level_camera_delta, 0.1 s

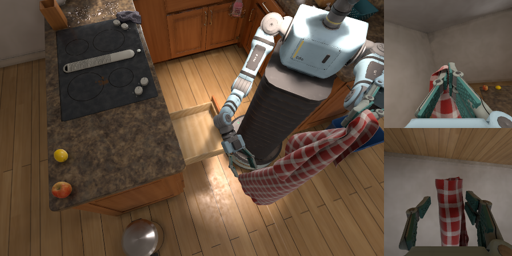R 225 889 238, 42 43 -80, 89 0 46, 75. L 308 341 188, -86 -9 -50, -51 20 84, 2. Camera 1970, 0 90 44, 100 0 0

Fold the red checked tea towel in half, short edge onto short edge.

R506504492500500500500 L500500500500500500498
